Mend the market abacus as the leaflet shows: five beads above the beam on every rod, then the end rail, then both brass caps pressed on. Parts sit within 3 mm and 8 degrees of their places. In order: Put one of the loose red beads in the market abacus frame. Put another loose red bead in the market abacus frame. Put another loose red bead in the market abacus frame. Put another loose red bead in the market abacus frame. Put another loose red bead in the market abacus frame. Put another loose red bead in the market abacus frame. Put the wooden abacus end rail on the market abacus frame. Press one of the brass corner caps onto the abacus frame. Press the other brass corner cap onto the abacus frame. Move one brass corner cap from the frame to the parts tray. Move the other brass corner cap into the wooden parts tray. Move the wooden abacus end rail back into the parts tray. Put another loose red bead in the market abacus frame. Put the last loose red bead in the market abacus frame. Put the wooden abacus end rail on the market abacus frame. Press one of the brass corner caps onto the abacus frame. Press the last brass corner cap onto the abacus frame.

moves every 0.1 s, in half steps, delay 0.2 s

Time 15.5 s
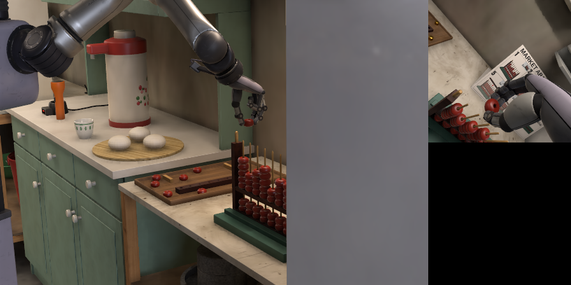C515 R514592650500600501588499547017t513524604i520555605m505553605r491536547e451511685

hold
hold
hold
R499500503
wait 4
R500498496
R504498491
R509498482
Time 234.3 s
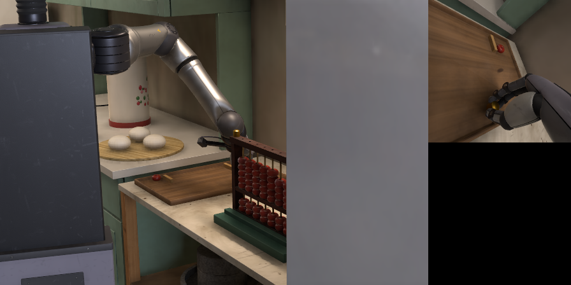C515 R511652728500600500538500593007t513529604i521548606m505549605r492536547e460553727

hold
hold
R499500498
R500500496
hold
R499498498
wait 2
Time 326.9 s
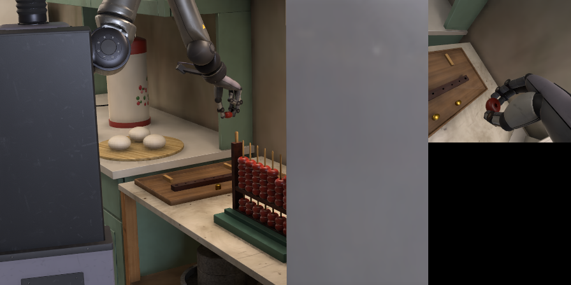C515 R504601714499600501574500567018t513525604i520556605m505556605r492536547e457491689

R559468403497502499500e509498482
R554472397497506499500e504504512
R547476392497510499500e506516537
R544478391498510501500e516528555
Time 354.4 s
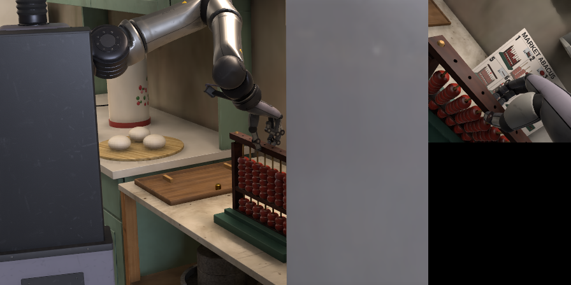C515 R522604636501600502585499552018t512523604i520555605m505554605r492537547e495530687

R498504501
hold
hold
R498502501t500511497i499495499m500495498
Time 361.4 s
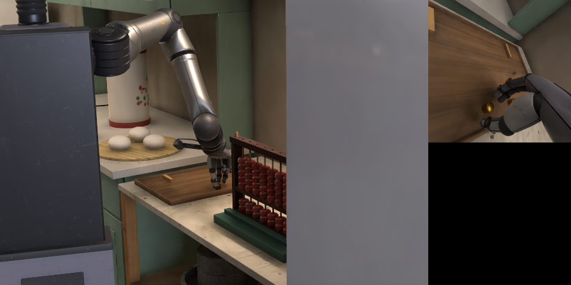C515 R495651719500600500538500592035t512515605i520563605m505563605r492534555e463544725

hold
hold
hold
hold
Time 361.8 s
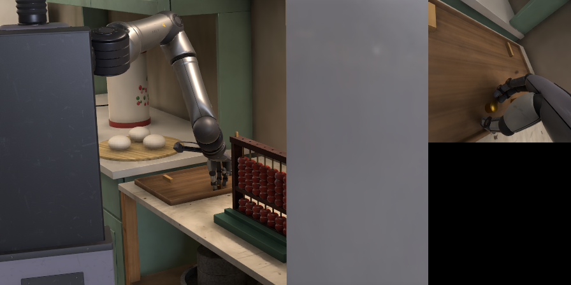C515 R495653719500600500538500592035t512515605i520563605m505563605r492534555e464545725

Rt500506500i500495500m500495500
hold
Ri500495500
Rt500505500i500495500m501495500
Rt500505500i500495500m501495500
Rt500505500i500495500m500495500
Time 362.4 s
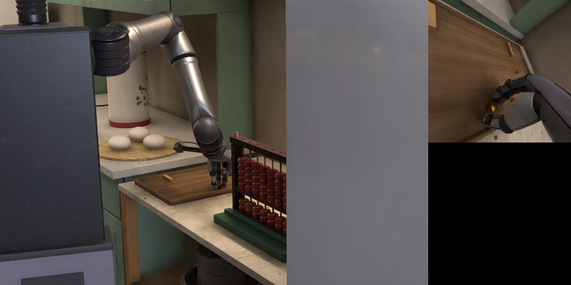C515 R495653719500600500538500592025t512520605i520558605m505559605r492534555e464545725

Rt500505500i500495500m500495500
Rt500505500i500495500m500495500
Rt500505500i500495500m500495500
Rt500501500i500498500m500495500
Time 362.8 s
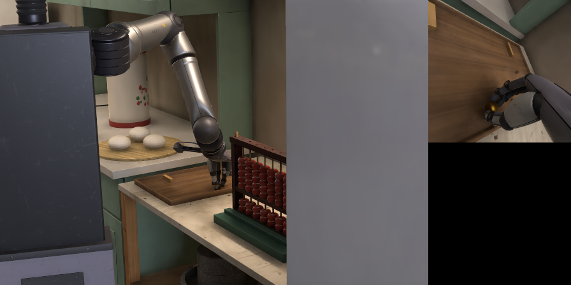C515 R495653719500600500538500592014t512526605i520552605m505553605r492534555e464545725

Rt501504499i499498499m500499499
Rt501510497i499496498m500497498r500500499
Rt502515495i499494498m499496497r500500497
Rt501511496i499495498
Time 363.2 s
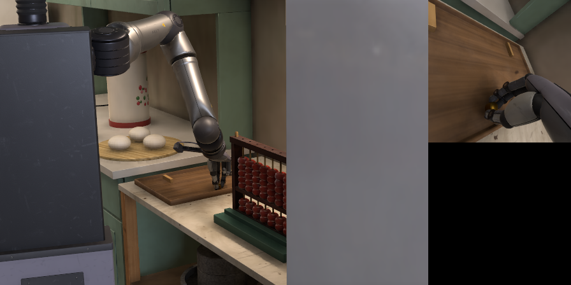C515 R495653719500600500538500592010t512527605i520550606m506549606r492534555e464545725

Ri499494498m500495498
Rt500509497r500500498
Rr500500498
R499496498
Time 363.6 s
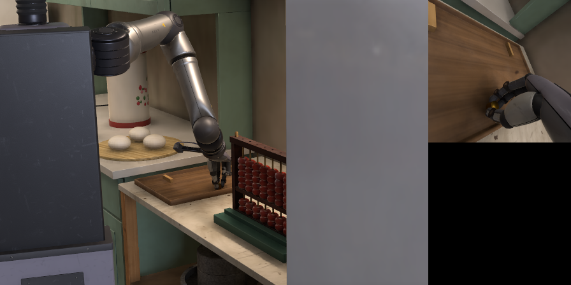C515 R495653719500600500538500592007t513529604i520550605m505550605r492534552e464545725

R500492500r500500498
R500482500
R498472501
R497460499r500501498
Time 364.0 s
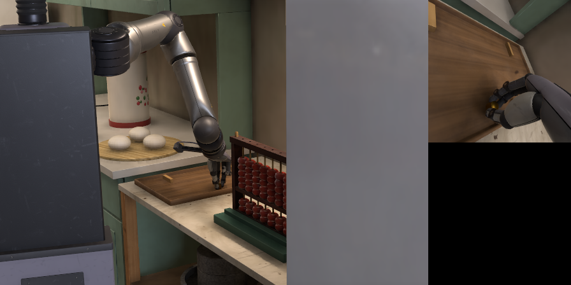C515 R495652719500600500538500592007t513529604i520549605m506550605r492534550e464545725

R497448499
R499436498
R501426497
R502414492r499501499
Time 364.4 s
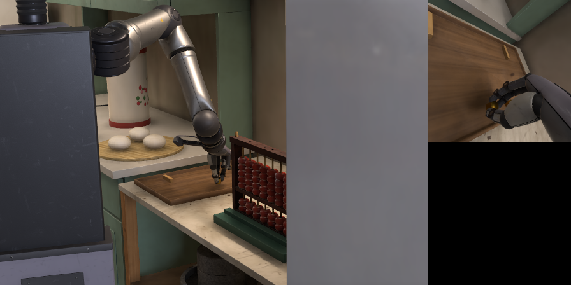C515 R495647719500600500538500592007t513529604i520549605m506550605r492535548e462541725

R502404487
R504398482
R506398477
R508400468t501512496i498493498m499494497
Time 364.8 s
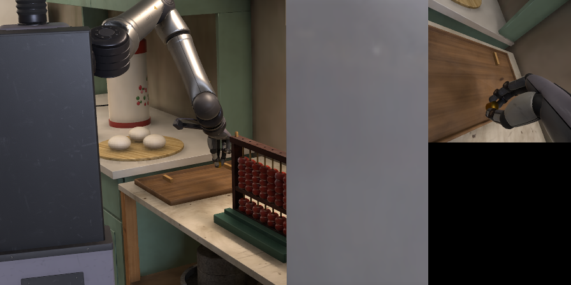C515 R496635719500600500538500592007t512529604i520549605m506550605r491536547e458530724

R511402460t501513496m499493497e471442479
R511404453t501514496i498492498
R514406445
R516410441
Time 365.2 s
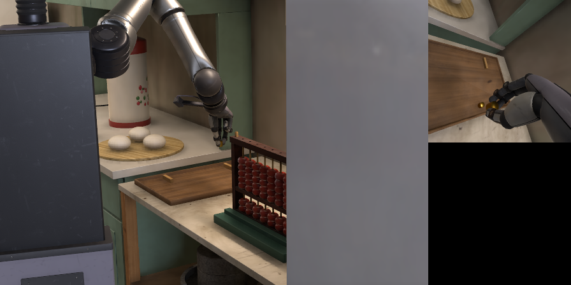C515 R497619715500600500538500593007t512529604i520549605m505550605r491536547e453519720

R518414436
R521418432
R520424426
R519432420
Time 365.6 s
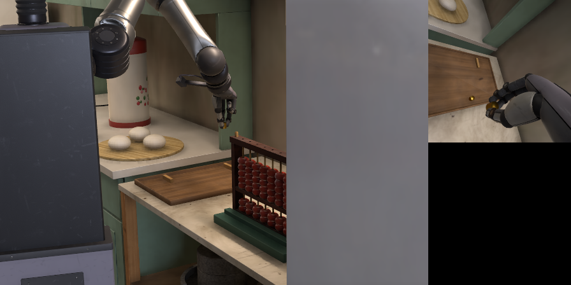C515 R500605706500600500538500592007t512530605i520549606m505550605r491536547e450512717

R518442414
R515452408
R512462403
R509472398
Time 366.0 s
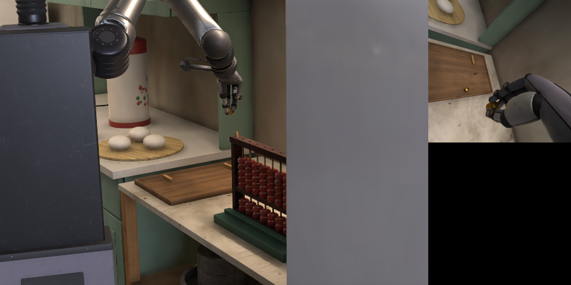C515 R504594694500600500538500592007t512530605i520549606m505550605r491536547e453508713

R507480394
R506488397
R505494402
R504506414
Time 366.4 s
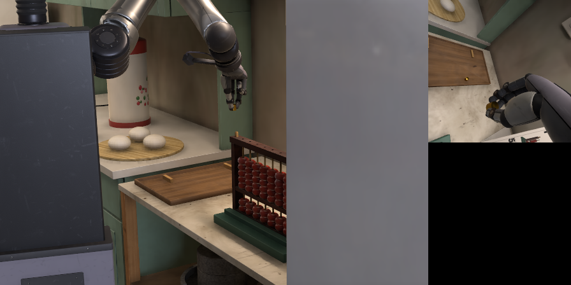C515 R506589679500600501538499592007t512530605i520549606m505550605r491536547e463508708

R504520430
R502532452
R499538473
R498536488
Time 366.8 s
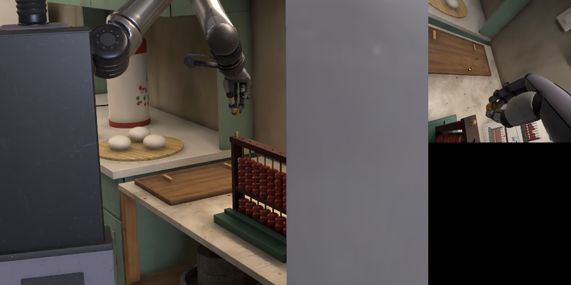C515 R507589664500600501538500592007t512530605i520549606m505550605r491536547e475510700

R495530496
R497520499
hold
hold
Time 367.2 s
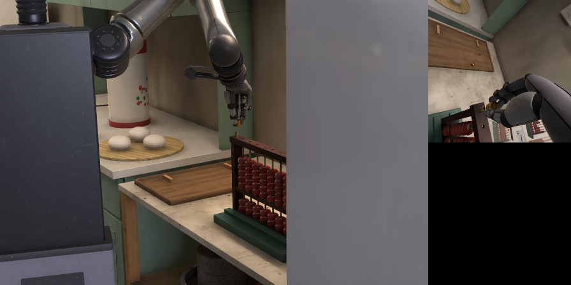C515 R507595661500600500538500593007t512530605i520549606m505550605r491536547e480513697

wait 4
R496500502
R496502502
R495504503
R495504503
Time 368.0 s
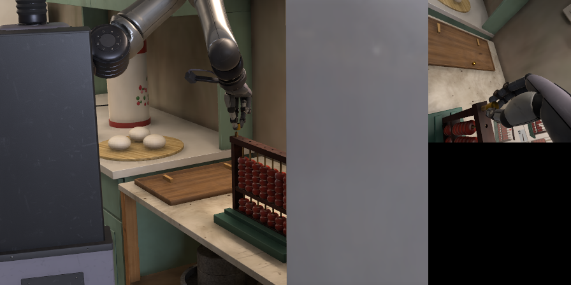C515 R507597661500600500538500592007t512530605i520549606m505550605r491536547e481514697

R496504505
hold
hold
R498500501
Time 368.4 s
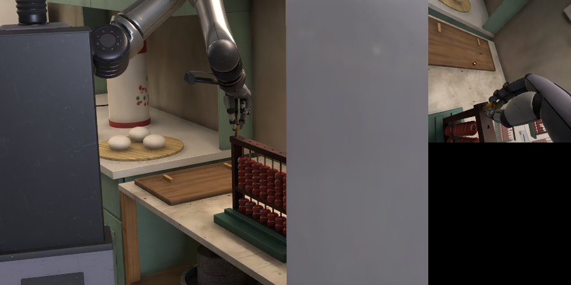C515 R507597661500600500538500592007t512530605i520549606m505550605r491536547e481514697

hold
Rt500513495i498491496
hold
hold
hold
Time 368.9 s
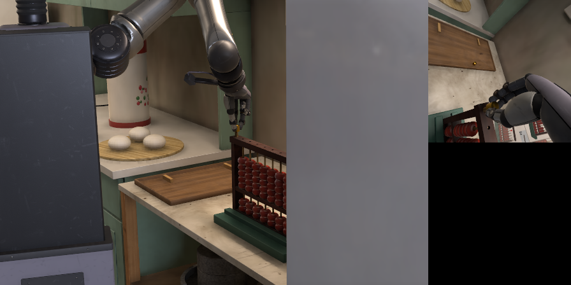C515 R507598661500600500538500592006t512530605i520549606m505550605r491536547e481514697

R497500499i499493497
hold
hold
R498502501
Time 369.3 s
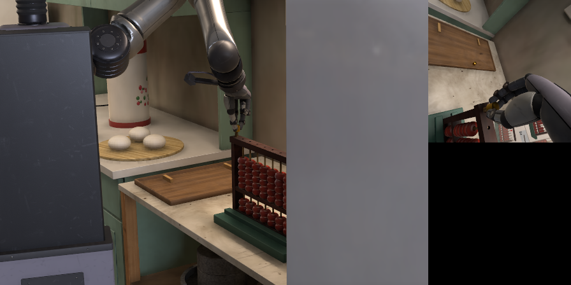C515 R507598661500600500538500592006t511529604i520548605m505550605r491536547e481514697

hold
R498504501t503513496
hold
R497502499
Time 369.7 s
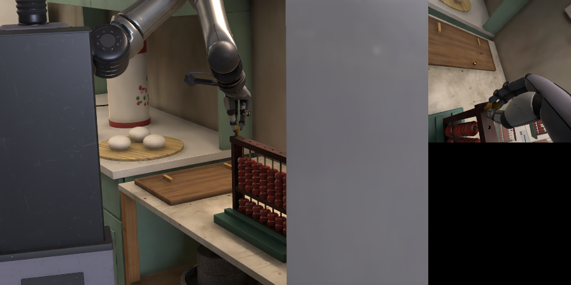C515 R507598661500600500538500592006t511530604i520548605m505550605r491536547e481514697

R497502499
hold
hold
hold
